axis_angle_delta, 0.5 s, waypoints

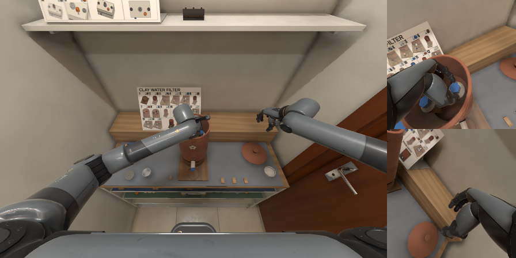R 586 -375 367, 5 -10 -99, 96 27 2, 52, tips 17 12 124, 27 81 125, 6 81 124, -13 41 66. L 567 -34 329, -16 -29 -95, -99 1 16, 17, tips 16 -23 123, 26 -70 125, 6 -44 75, -13 -40 66. Base. Head 0 50. Camera 127 0 875, 64 0 -77, 0 -100 0

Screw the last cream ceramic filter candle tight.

right position: 0.0 0.0 0.0; gripper: 5.2; thumb: 0.0 0.0 0.0; index: 0.0 0.0 0.0; middle: 0.0 0.0 0.0; ring: 0.0 0.0 0.0
left position: -0.4 -0.1 -0.1; rotation: 0.00 0.00 1.00 33.8; gripper: 1.7; thumb: 0.0 -0.1 0.0; index: 0.0 0.0 0.0; middle: 0.0 0.0 0.0; ring: 0.0 0.0 0.0
base: 0.0 0.0 0.0
head: 0.2 0.0
